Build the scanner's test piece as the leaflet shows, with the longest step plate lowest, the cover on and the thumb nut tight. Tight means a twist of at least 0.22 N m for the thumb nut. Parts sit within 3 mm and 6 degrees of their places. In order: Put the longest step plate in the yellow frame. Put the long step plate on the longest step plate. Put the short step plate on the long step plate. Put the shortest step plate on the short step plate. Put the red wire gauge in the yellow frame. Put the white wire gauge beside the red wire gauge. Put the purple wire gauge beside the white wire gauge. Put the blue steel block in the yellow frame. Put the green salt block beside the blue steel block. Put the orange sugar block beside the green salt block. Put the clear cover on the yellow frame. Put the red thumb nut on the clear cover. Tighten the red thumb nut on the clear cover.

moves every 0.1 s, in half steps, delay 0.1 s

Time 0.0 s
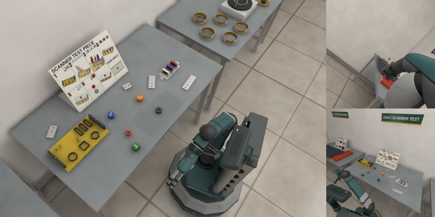C559 R528776325470588463439452437096t515488623i521606624m504606625e602805414

hold
R500498500
R500494500e500494500
R500486500e502486501
R500480500e502478501
R500474500e502474501
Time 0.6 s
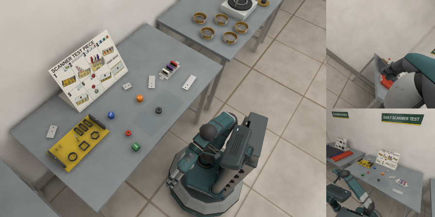C559 R528774325470588463439452437096t515488623i521606624m504606625e602803414

R500468500e500468500
R500462500e500462500
R500456500e498458499
R500450500e495456496
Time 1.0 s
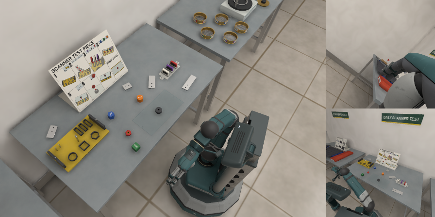C559 R528767325470588463439452437096t515488623i521606624m504606625e602797414

R500448500e495456493
R500454500e498458499
R500458500e500458500
R500458500e502458501
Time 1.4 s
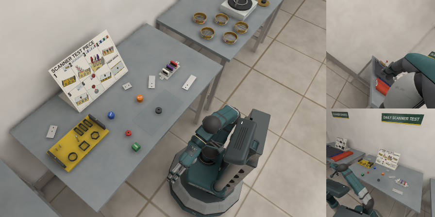C559 R528757325470588463439452437096t515488623i521606624m504606625e601787413

R500456500e500456500
R502456501e500456500
R500456500e500458500
R500460500e502458501
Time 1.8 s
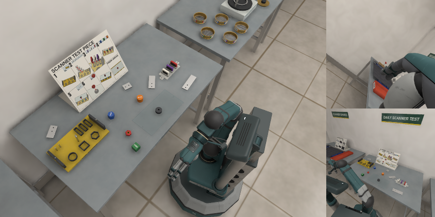C559 R529747325470588463439452437096t515488623i521606624m504606625e601778413

R500458500e500458500
R499458502e502458501
R500458500e500458500
R500458500e500458500
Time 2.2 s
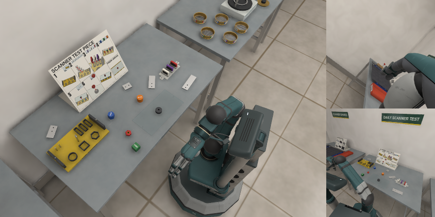C559 R528738325470588463439452437096t515488623i521606624m504606625e601769413

R500460500e502460501
R500460500e502460501
R502460501e502460501
R500456500e498458499
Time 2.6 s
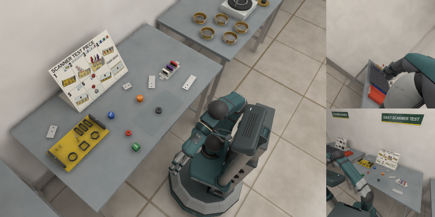C559 R528729325470588463439452437096t515488623i521606624m504606625e601760413

R500456500e500458500
R500460500e502458501
R500462500e502460501
R500460500e500460500
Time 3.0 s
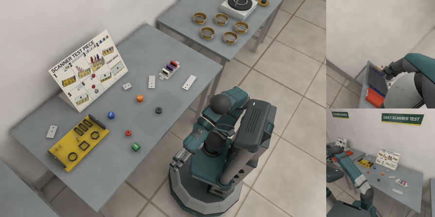C559 R529720325470588463439452437096t515488623i521606624m504606625e601751413

R500456500e498460499
R500458500e500458500
R500458500e500458500
R500460500e502458501
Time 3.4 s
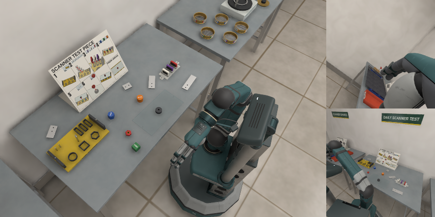C559 R528711325470588463439452437096t515488623i521606624m504606625e601742413

R500458500e502458501
R500458500e502458501
R499458502e500458500
R499456502e500458500
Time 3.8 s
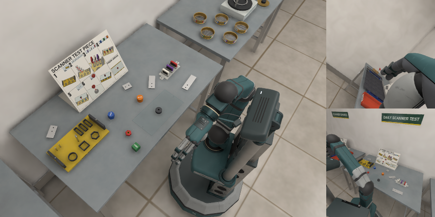C559 R528702325470588463439452437096t515488623i521606624m504606625e601733413

R500458500e500458500
R500458500e500458500
R502458501e502458501
R502458501e502458501
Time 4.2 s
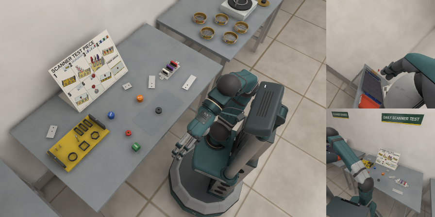C559 R528693325470588463439452437096t515488623i521606624m504606625e601723413

R500456500e500458500
R500458500e500458500
R500460500e502458501
R500464500e503458503
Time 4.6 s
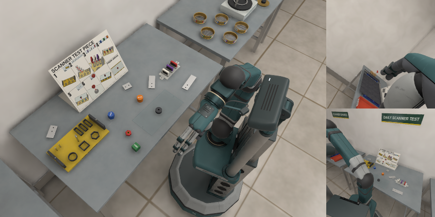C559 R528684325470588463439452437096t515488623i521606624m504606625e601714413

R500470500e505460507
R500474500e503468505
R500482500
R500488500e500490500
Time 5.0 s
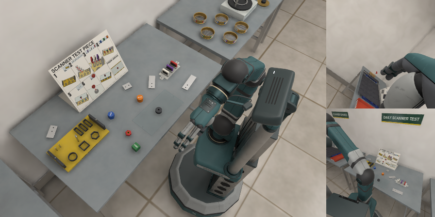C559 R528677325470588463439452437096t515488623i521606624m504606625e602706414

hold
hold
hold
hold
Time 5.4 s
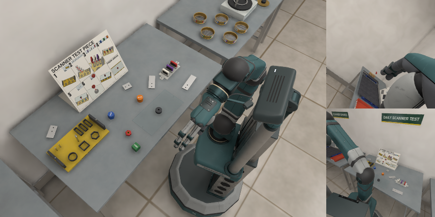C559 R528676325470588463439452437096t515488623i521606624m504606625e602705414

hold
B500500501
B500500508
B500500520
B500500534
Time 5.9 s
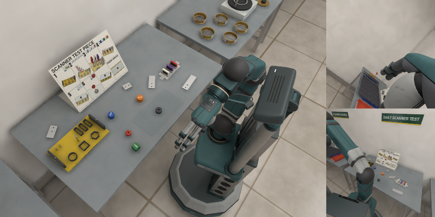C559 R529676324471588462440452436096t515488623i521606624m504606625e602705414

B500500547
B500500557
R501500498 B500500565
B500500571
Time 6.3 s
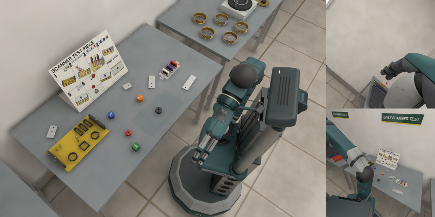C559 R541676314477588458450452428096t515488623i521606624m504606625e599705414

B500500575
B500500576
B500500574
B500500570
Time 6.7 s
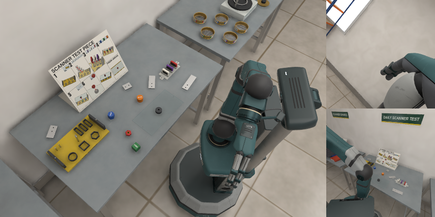C559 R561676302487588454468452418096t515488623i521606624m504606625e596705412

B500500564
B500500555
B500500543
B500500531
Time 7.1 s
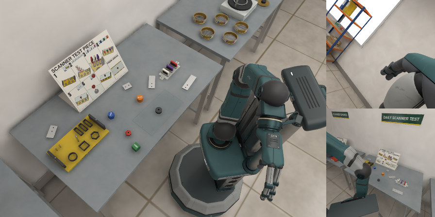C559 R578676295495588452483452414096t515488623i521606624m504606625e593705410

R499500502 B500500519
hold
R499498502
hold
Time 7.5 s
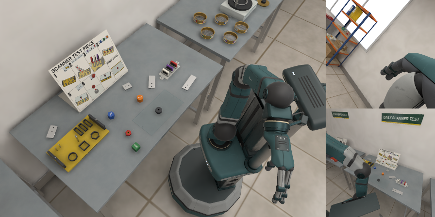C559 R583676294497588452487452413096t515488623i521606624m504606625e592705409

R500500500
hold
hold
R496502499500502500500t500503501i500497501m500497500
R490506497t500511501i500488501m500488500
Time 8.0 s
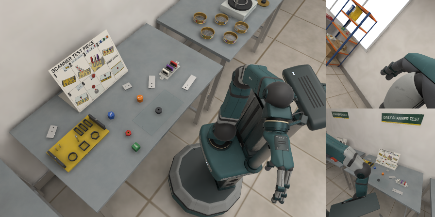C559 R583676294497588452487452413096t515488623i521606624m504606625e592705409

R485510496503504500500t500511501m500488500
R481512495503506500500t500513500i500488500m500488500
R474514494503508500500t500511500i500490500m500488500
R467516493503508500500t500508500i500495500m500493500
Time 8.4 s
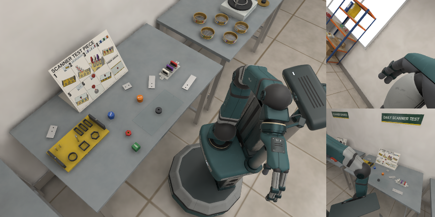C559 R580678294496588453484453413079t515500624i521593625m504594625e592705409

R459522493503510500500t500509500i500494500
R452526492503512500500t500504500m500496500
R447530493504514501500t500509500i500494500
R438534493506516499500t501521497i500486499m500491499
